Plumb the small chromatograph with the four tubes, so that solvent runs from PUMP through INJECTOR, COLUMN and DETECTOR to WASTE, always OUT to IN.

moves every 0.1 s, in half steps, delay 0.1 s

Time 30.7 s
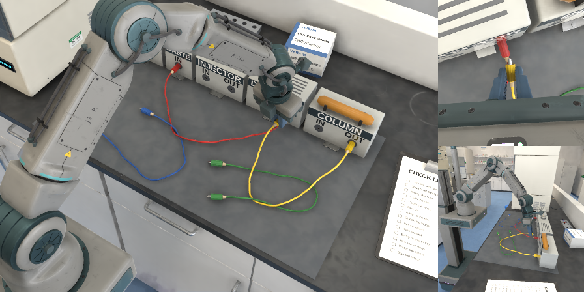C553 R541733447517596520578499438013e466627403

R422510557500472500500e466492517
R446522547500480500500
R474534531501490502500
R494526516501496502500
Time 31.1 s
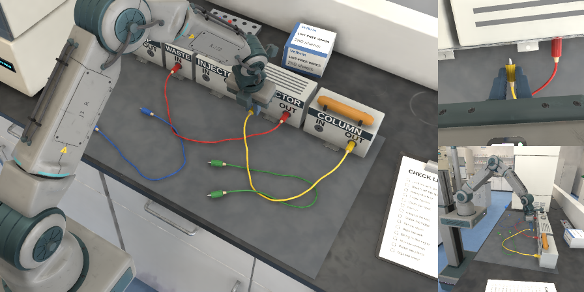C553 R530738457514596523586499450013e462627407

R500510504
hold
hold
R508500508
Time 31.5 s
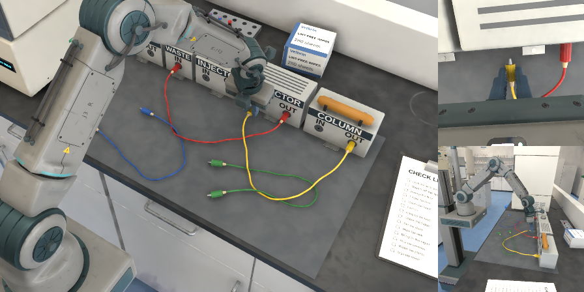C553 R530739458513596523587500450013e462628407

R513500514
R514502518
R511502515
R511498515
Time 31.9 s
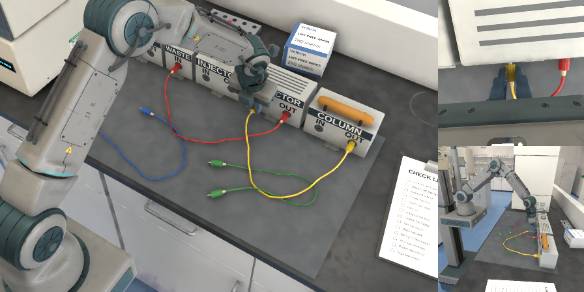C553 R532739461513596523587500450013e463631409

R509500516
R512500519
R513500521501500497500
R512500519
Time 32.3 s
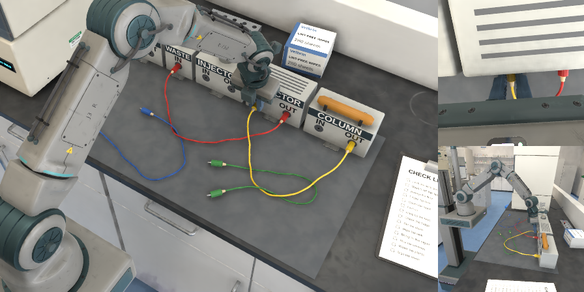C553 R533739463512597522587500450013e464633410

R508500514
hold
hold
R503500507
R500500500
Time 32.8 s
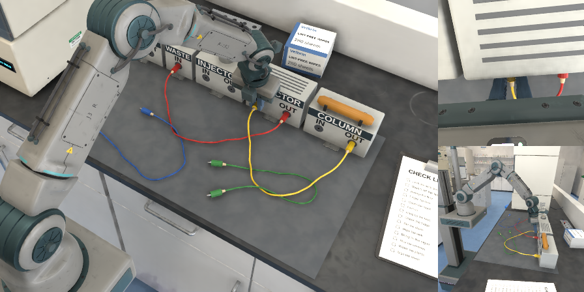C553 R533739463513597522587500450013e464633410

R497500499
hold
R498500501
hold
R500500500500500500515
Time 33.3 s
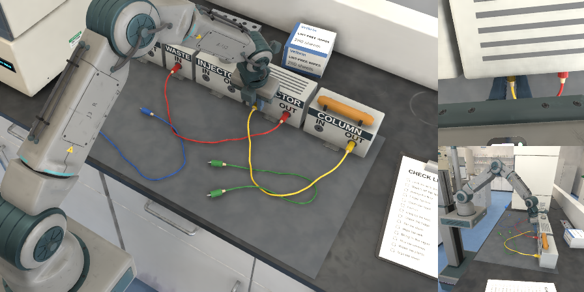C553 R533739463514596523587499450013e464632410

hold
hold
hold
hold
hold
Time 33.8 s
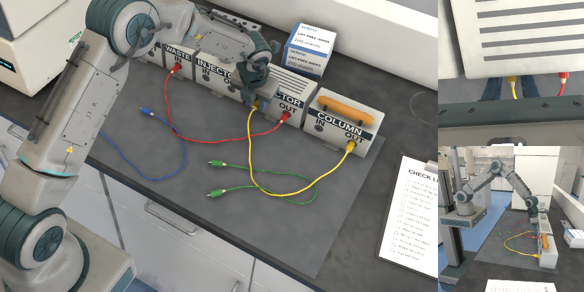C553 R533739463514596523587499450028e464632410

R491476484500496500500
R481456467500486500500
R471456453500456500500
R466476447501424502500
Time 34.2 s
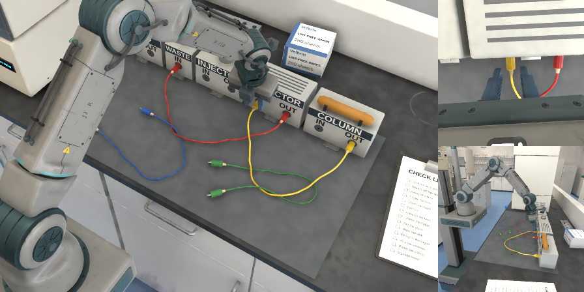C553 R530732458511596524593499463028e463625403

R466492441501408502500
R461500434500404500500e532476436
R458506433500404500500e527482447
R459508435498404501500
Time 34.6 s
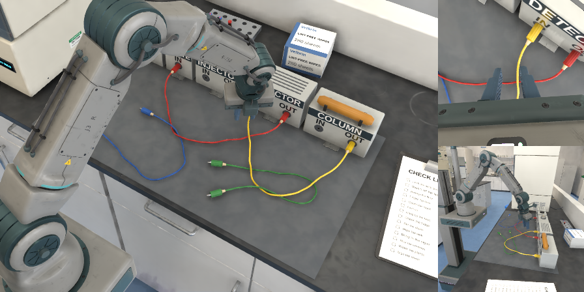C553 R521732446493596526595499530028e469619389

R461508434498404501500
R461508434500404500500
R463506433501404502500
R467508434501406502500
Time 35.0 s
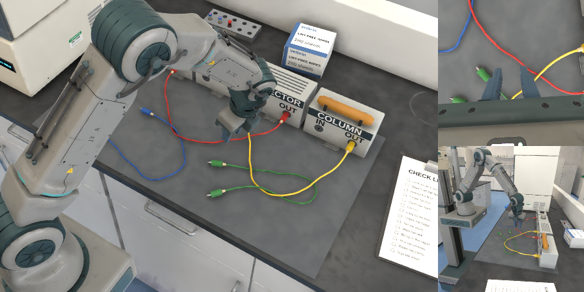C553 R511734433478596515553499585028e474617380

R473508442500422500500
R476506454500442500500
R486502473498468501500
hold
